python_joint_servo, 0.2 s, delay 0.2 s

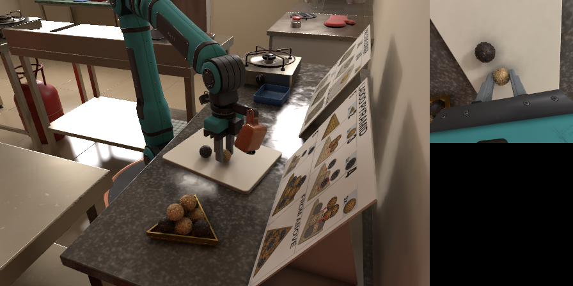R joints -20 -17 125 0 72 -16, 439 141 36, 0 0 -100, -59 80 0, 34. Camera 1147 -57 528, -82 20 -53, 25 97 -2
arm.servo_j([-0.356, -0.305, 2.178, 0.002, 1.263, -0.280])
arm.gripper.move(0.034)

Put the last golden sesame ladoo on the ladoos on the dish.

arm.servo_j([-0.347, -0.311, 2.116, 0.002, 1.331, -0.289])
arm.gripper.move(0.030)
